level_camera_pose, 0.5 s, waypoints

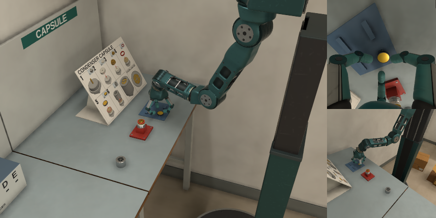R -22 1030 1418, 0 100 0, 21 0 -98, 45, tips 0 -31 137, 27 16 137, -27 15 137. Base. Camera 1056, 0 58 81, 100 0 0
R494757605500600500521500402045t500500500i500500500m500500500 B500500500

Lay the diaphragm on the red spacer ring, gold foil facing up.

R497761605500600500519500402045t500499500
